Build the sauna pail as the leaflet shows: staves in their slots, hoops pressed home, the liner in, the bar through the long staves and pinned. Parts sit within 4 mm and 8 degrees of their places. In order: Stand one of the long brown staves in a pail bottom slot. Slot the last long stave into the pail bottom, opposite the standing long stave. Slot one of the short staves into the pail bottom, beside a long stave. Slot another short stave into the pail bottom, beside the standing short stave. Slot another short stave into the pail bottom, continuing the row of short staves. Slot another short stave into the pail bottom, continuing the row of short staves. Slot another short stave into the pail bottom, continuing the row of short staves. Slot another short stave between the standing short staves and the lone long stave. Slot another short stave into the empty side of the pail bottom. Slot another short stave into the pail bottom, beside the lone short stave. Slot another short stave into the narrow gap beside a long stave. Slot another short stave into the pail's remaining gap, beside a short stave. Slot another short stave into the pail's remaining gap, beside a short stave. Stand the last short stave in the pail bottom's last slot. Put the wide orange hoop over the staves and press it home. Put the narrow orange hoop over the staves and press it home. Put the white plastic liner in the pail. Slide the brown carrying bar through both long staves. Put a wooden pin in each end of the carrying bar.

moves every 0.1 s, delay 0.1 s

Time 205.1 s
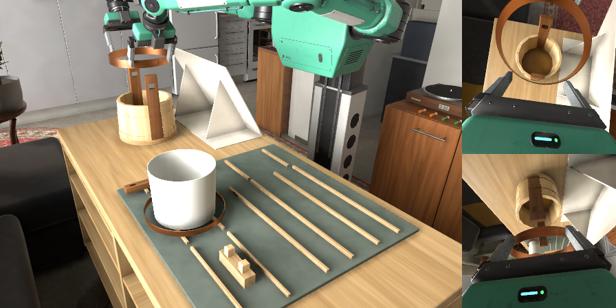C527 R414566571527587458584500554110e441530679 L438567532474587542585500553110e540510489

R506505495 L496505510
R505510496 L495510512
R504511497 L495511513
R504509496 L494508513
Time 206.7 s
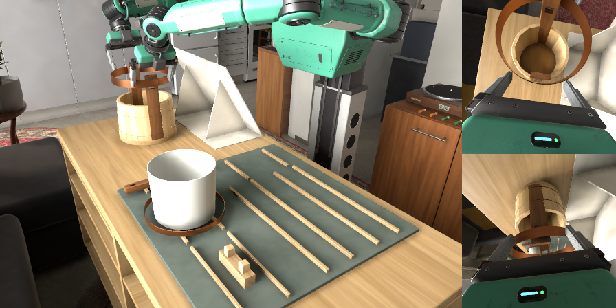C527 R413584571527587458584500554110e441535679 L438584533474587542585500553110e538518488

R506533494497499498500 L495533511
R507526493 L496526510
R507522493 L497522509
R507525493 L496526509
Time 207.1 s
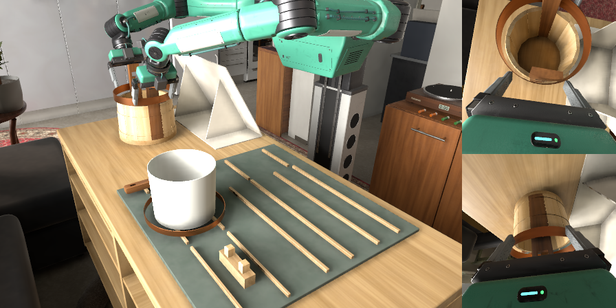C527 R413598571527586458584500554110e441540679 L437598533474587543585500553110e537526488

R506532494e495505487 L495533509
R506539495e495508486 L494538509
R506540496 L494539509
R507534496 L495532509
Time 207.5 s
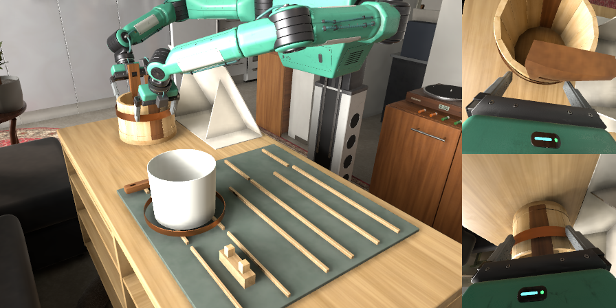C527 R413612571527586457584500554110e440543677 L437612533474587543585500552110e535534489

R507525495 L497524510
R507518495 L497516509
R507513495 L496511509
R507510495 L495508509
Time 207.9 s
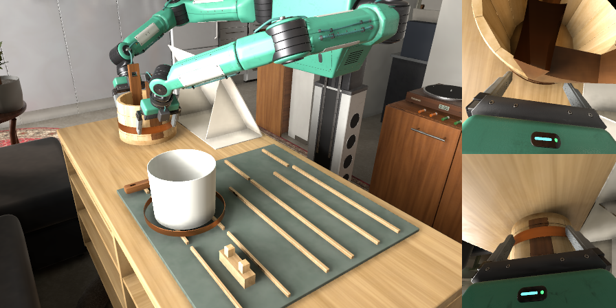C527 R413622572527586457584500554110e440547675 L438622533474587543585500552110e535541490

R506507495 L495506509
R506505495
L495503509501497501500
hold
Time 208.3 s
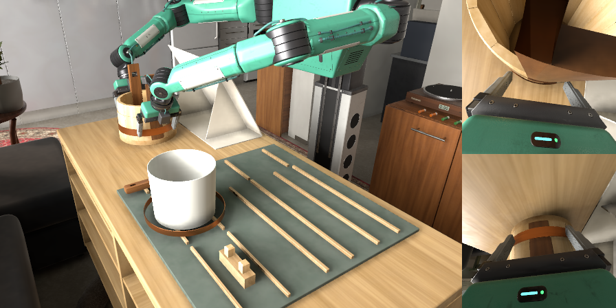C527 R413623572527586457584500554110e440548675 L438624533474586543585499553110e534543490

hold
L495502508
R503504500 L498501505
R500504504 L501501500
R497503507 L503501496
